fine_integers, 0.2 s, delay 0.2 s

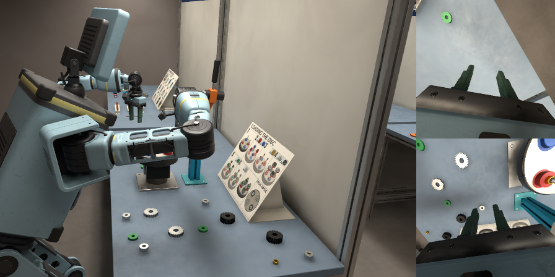R 475 -138 225, 0 0 -100, 27 96 0, 33. L 526 423 192, 0 0 -100, -30 95 0, 52. Base. Camera -208 -1250 719, 55 77 -32, 82 -56 6
47539,-13793,22481,-4347,-31098,-63,3264,52585,42294,19231,4840,-31039,-43,5174,0,0,0

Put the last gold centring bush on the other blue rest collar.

48687,-22191,20666,-5729,-30885,90,3364,52582,42287,19255,4840,-31040,-54,5174,-1,-2,0
